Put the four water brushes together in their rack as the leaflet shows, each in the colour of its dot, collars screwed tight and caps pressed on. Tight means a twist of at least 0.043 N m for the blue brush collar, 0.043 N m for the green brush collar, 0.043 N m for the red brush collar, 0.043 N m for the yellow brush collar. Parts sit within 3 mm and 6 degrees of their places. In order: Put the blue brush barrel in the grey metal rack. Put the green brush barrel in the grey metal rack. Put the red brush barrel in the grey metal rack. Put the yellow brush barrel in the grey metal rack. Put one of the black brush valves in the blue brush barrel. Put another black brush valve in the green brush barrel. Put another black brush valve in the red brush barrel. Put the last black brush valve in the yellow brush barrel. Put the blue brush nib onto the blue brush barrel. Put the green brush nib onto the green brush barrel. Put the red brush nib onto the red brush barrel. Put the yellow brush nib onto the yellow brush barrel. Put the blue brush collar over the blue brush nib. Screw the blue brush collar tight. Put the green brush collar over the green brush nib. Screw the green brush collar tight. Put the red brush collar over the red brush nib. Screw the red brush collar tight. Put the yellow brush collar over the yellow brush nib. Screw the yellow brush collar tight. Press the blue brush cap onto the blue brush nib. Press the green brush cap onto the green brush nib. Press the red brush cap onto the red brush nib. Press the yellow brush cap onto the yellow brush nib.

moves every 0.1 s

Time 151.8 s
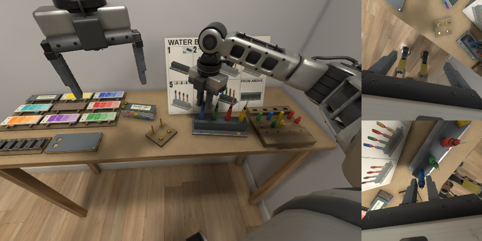C545 R519584351500600500578500437022e582543319 L465541314500600500591500541110e411506269

R500500500500443500500
R500500500500443500500
R500500500500444500500
R500500500500444500500e502494500
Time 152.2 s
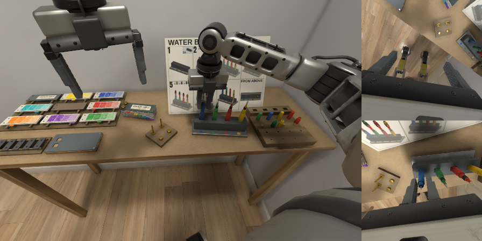C545 R519584351500600500599500516022e582543319 L465541314500600500591500541110e411506269

R500500500500444500500
R500500500500444500500
R500500500500444500500
R500500500500444500500
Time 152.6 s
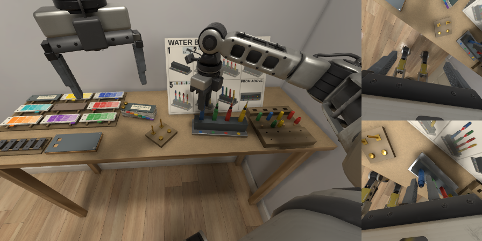C545 R519584351500600500555500584022e583542319 L465541314500600500591500541110e411506269

R500500500500444500500
R500500500500444500500
R500500500500444500500
R500500500500444500500e502494500
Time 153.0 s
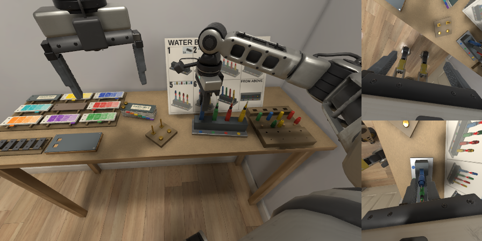C545 R519584351500600500475500597022e583542320 L465541314500600500591500541110e411506269

R500500500500444500500
R500499500500444500500
R500500500500443500500
R500500500500443500500
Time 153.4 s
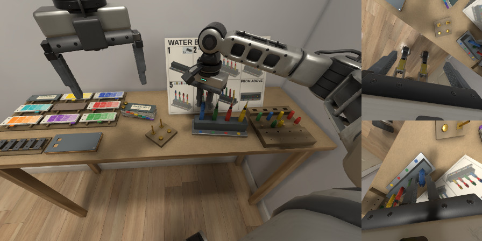C545 R519584351500600500411500546022e583540320 L465541314500600500591500541110e411506269

R500500500500444500500
R500500500500444500500
R500500500500444500500
R500500500500444500500
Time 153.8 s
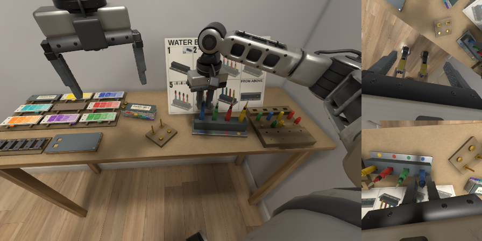C545 R519584351500600500406500466022e583540320 L465541314500600500591500541110e411506269

R500500500500444501500e503496499
R500500500500448501500
R500500501500467500500
R500500500500487500500
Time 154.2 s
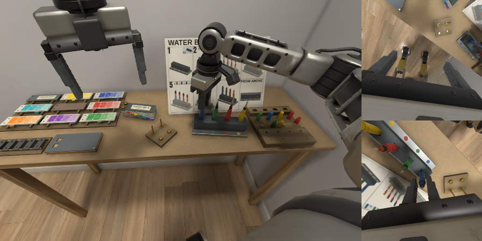C545 R519584351500600500442500418022e583539320 L465541314500600500591500541110e411506270

R500500500
R500500500500501500478
hold
hold
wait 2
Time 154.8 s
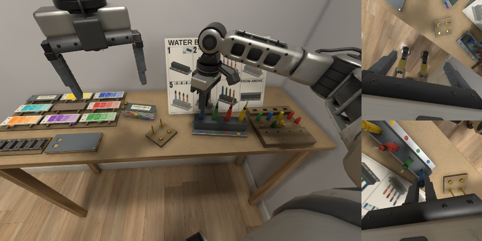C545 R519584351500600500442500418014e583539320 L465541314500600500591500541110e411506269

hold
R500500500500522500505
R500500500500545500500
R500500500500554500500
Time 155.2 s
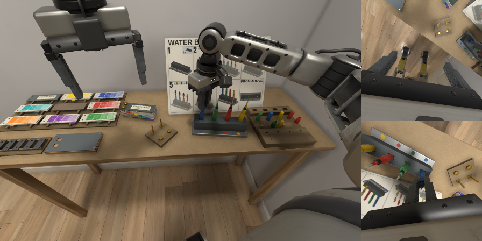C545 R519584351500600500414500449014e583540320 L465541314500600500591500541110e411506269

R500500500500554500500e500499500
R500500500500554500500
R500500500500555500500
R500500500500555500500
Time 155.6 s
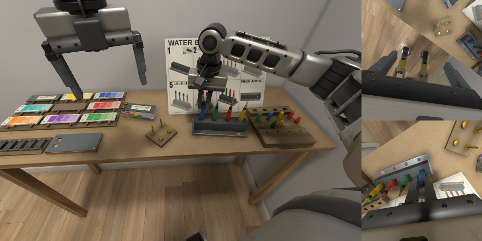C545 R519584351500600500404500527014e583540320 L465541314500600500591500541110e411506270

R500500500500554500500
R500500501500554500500
R500500501500555500500e501498500
R500500500500555499500
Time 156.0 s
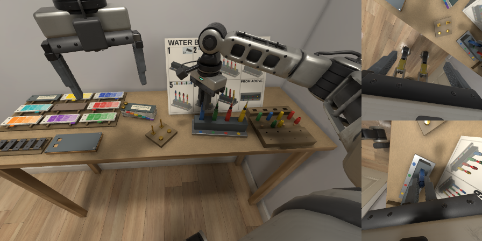C545 R519584351500600500453500588014e583541320 L465541314500600500591500541110e411506269

R500500500500555499500
R500501500500554500500
R501501500501554500500
R501500500500555500500
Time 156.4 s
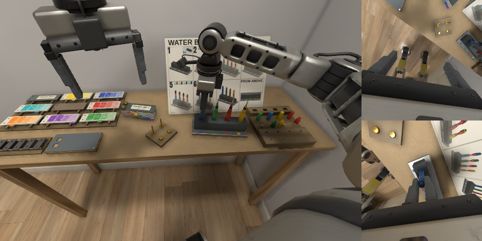C545 R518584351500600500531500595014e583541320 L465541314500600500591500541110e411506270

R500500500500555500500
R500500500500555499500
R500500500500554499500e500500500
R500500501500554500500
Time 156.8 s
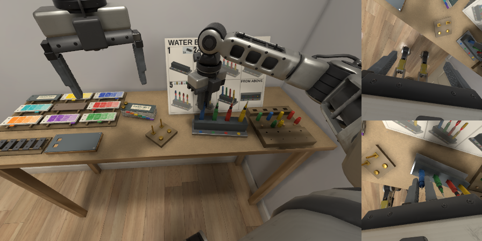C545 R518584351500600500590500543014e582542320 L465541314500600500591500541110e411506269

R501500500500555500500
R501500500500555500500
R500500500500554500500
R500500500500554500500e500500500
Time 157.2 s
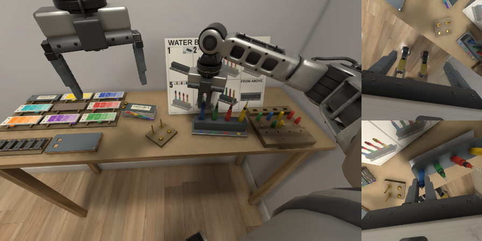C545 R519584351500600500593500464014e582544319 L465541314500600500591500541110e411506270

R500500500500555499500
R500500500500555499500
R500500500500555500500
R500501500500555500500
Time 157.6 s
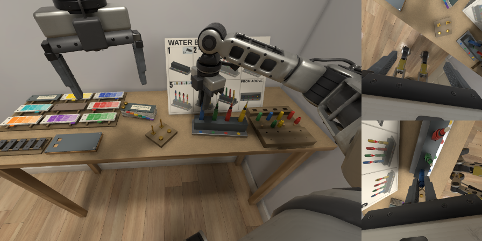C545 R519584351500600500538500408014e582545319 L465541314500600500591500541110e411506269

R500501500500551500500
R500500500500533500500
R500500500500512500505
hold
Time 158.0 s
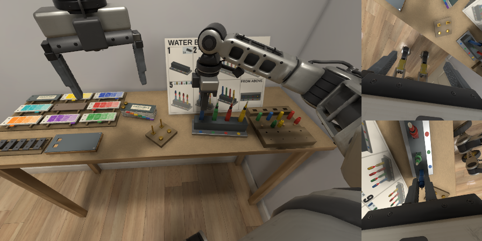C545 R519584351500600500501500400014e581546319 L465541314500600500591500541110e411506269

hold
hold
hold
R500500500500500500514
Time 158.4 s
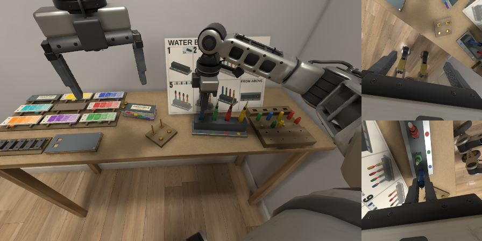C545 R519584351500600500501500400027e581546319 L465541314500600500591500541110e411506269

R500500500500501500510
hold
hold
R500497500
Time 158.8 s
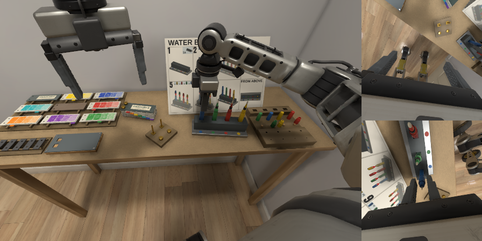C545 R519584351500600500500500400024e581546319 L465541314500600500591500541110e411506269

R500492500e501493501
R501486500500496500500
R502481500501489500500
R503479500500484500500
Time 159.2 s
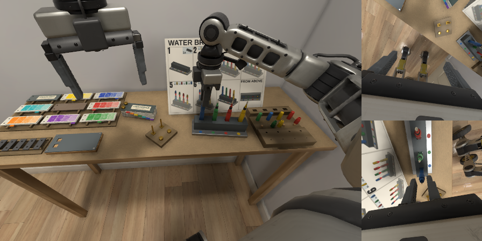C545 R519578351500600500511500401024e581543320 L465541314500600500591500541110e411506269

R505478500500482500500e503485501
R508479500500481500500e507482499
R512480500500481500500e510480497
R515483500500482500500e512483495
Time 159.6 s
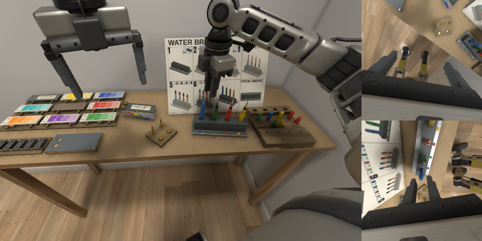C545 R523569351500600500538500407024e584535319 L465541314500600500591500541110e411506269

R518486500500482500500
R520489499500482500500
R522492499500482500500
R523495500500481500500
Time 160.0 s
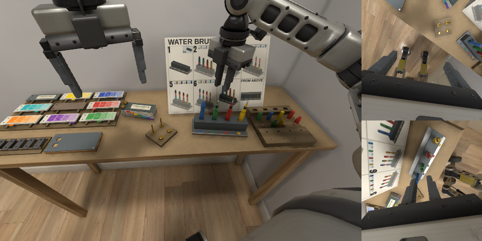C546 R533569354500600501563501422024e592537320 L467546315500600500590500543110e415511270

R523498500499481500500
R523499499499482500500
R523501499500482499500
R523502500500481499500
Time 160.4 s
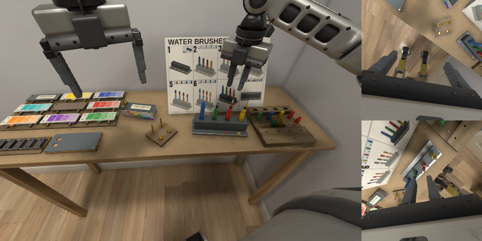C546 R543569354500600500582500443024e599537316 L467546315500600500590500543110e415511270

R522504500500481500500
R522505500500482500500
R523506499500482500500
R523506499500481500500
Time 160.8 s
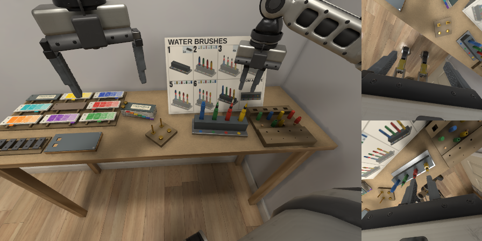C546 R553571354500600500595500467024e605537310 L467546315500600500590500543110e415511270

R522507500500481500500
R521508500500482500500
R521509500500482500500
R521510499500481500500
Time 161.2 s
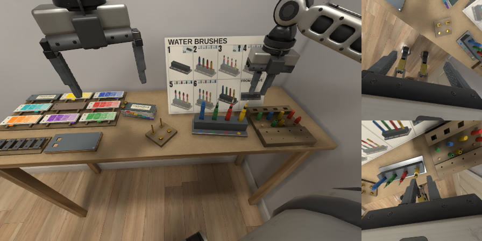C546 R562575354500600500600500495024e611537304 L467546315500600500590500543110e415511270

R521510499500481499500
R521511500500482499500
R520512500500482500500
R520512500500481500500
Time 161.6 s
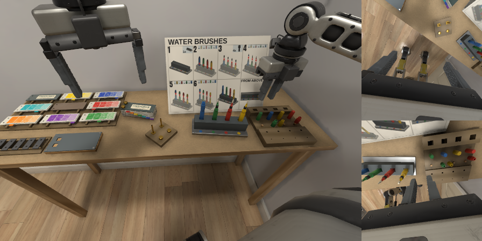C546 R571580354500600500597500522024e615536298 L467546315500600500590500543110e415511270

R519513499500481500500
R519513499500482500500
R518514500500482500500
R518515500500481500500
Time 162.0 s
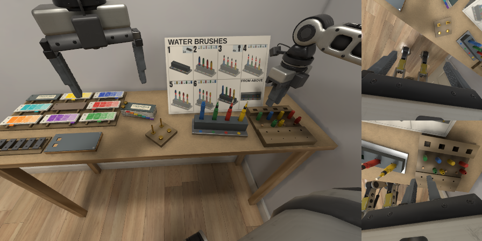C546 R579586354500600500588500548024e617535293 L467546315500600500590500543110e415511270

R517516500500481500500
R516516500501482500500
R515517499500482500500
R515518499500481500500
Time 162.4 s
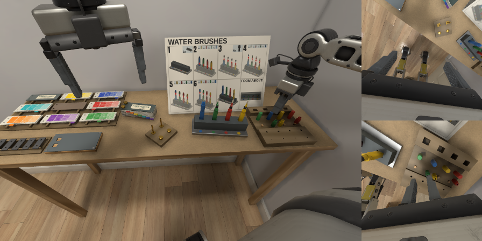C546 R586593354500600500571500570024e619534290 L467546315500600500590500543110e415511270

R513519500500481500500
R511518500500483500500
R508515500500486500500
R505511500501491500500
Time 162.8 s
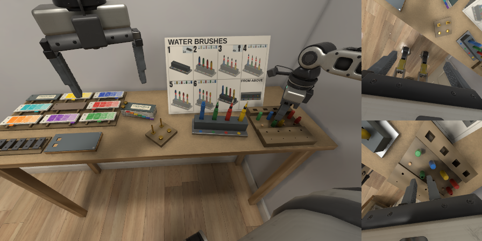C546 R590600354500600500553501585024e620533289 L467546315500600500590500543110e415511270

R502505500501496499500
hold
R500499500500500500500
hold
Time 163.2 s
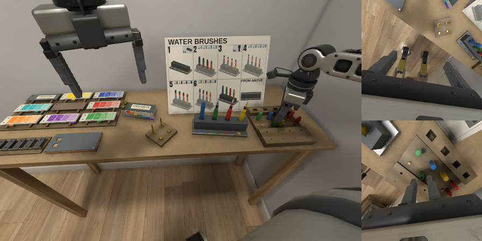C546 R591601354500600500551500586024e620533289 L467546315500600500590500543110e415511270

R500500500
R499503500
R499508500
R500514500
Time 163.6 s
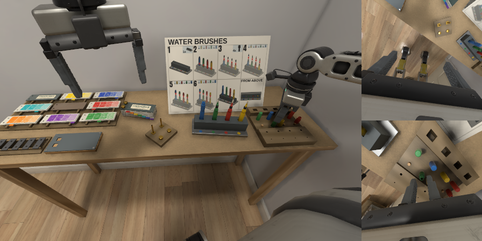C546 R590603354500600500551500586024e620534289 L467546315500600500590500543110e415511270

R501518500
R500517500
R500513500
R500507500
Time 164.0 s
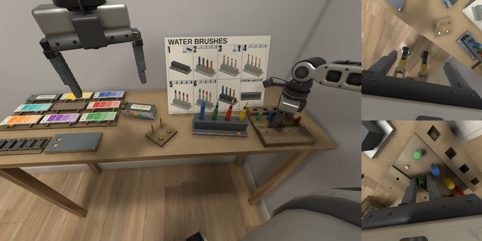C546 R591609354500600500551500586024e619534290 L467546315500600500590500543110e415511270

hold
R500500500
R500500500500500500476
hold
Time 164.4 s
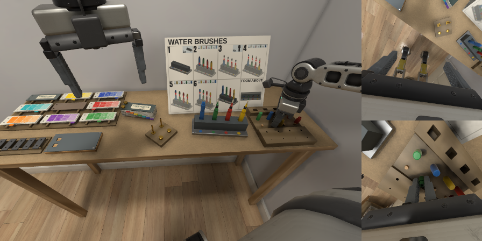C546 R591610354500600500551500586013e619535290 L467546315500600500590500543110e415511270

hold
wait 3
R500495500
R499489500500499500500
R498482500500494500500
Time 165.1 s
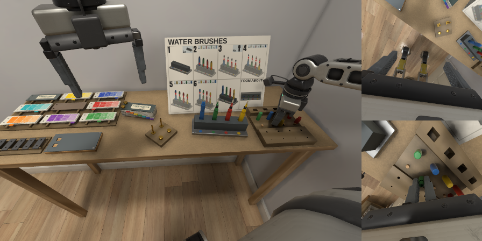C546 R590606354500600500550500587013e619534290 L467546315500600500590500543110e415511270

R497476499500489500500
R492471500500485500500
R487469500500483500500
R482469500499481500500
